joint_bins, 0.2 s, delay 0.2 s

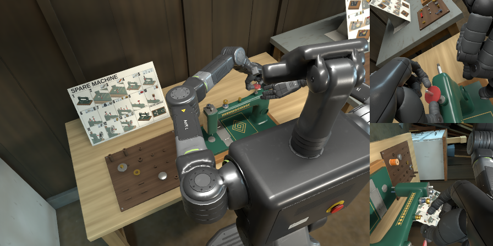R joints 7 62 -7 122 -74 53 85, 400 -213 280, 66 32 -68, -27 94 19, 10, tips 15 29 124, 15 64 125, 6 43 75, -10 40 66, -22 39 59. L joints 83 -9 -86 53 100 -54 -23, 481 -223 257, -8 -6 -100, -18 98 -5, 15, tips 17 -25 107, 17 -67 108, 6 -45 64, -10 -42 58, -22 -42 52. Torso joints 376. Base. Camera -245 318 1036, 64 -18 -75, -36 -93 -8

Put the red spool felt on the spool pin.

128 128 128 128 128 128 128 27 128 128 128 128 128 128 128 128 128 128 128 128 128 128 128 126 128 128 127 127 129 127 30 128 128 128 128 128 128 128 128 128 128 128 128 128 128 128 128 128 128 128
